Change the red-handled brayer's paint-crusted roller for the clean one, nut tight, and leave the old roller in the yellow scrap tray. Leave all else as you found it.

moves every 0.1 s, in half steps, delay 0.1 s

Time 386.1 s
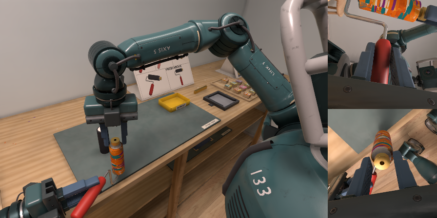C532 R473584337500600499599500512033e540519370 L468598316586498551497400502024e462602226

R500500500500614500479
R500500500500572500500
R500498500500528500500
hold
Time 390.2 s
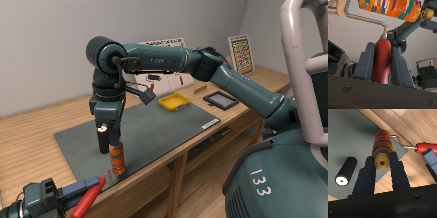C532 R474581337500600500500500400022e533541381 L468598316586498551497400502024e462601226

R519492530500582500500
R523496536500598500500
R525500540500606500500
R525506540500610500500e535484531
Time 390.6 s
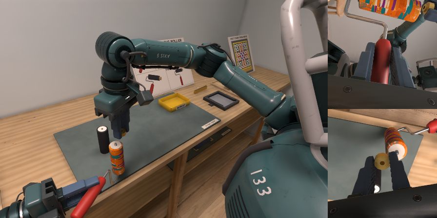C532 R477580343499600501447500415022e537539385 L468598316586498551496400502024e462601226

R525516540500610500500e537486531
R525526538500608500500e535494531
R523540538500608500500e533504531
R523548536500610500500e531504527
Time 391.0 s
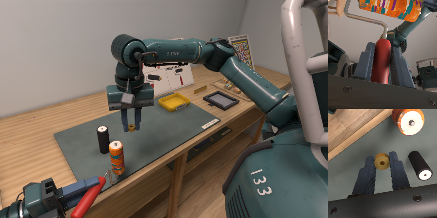C532 R483585352500600501401500488022e546538394 L468598316586498551497400502024e462601226

R523550536500610500500e530504525
R521550534500610500500e528504523
R521550534500610500500e526506523
R521552536500608500500e526506521
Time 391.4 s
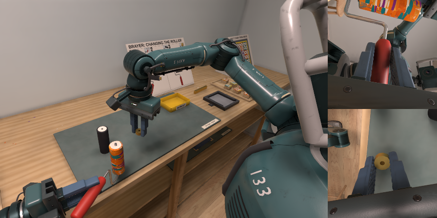C532 R488595359501600501422500563022e552539399 L468598316586498551497400502024e462601226

R521552536500608500500e526506519
R521552534500608500500e524506518
R519552528500600500500
R516554524500586500500
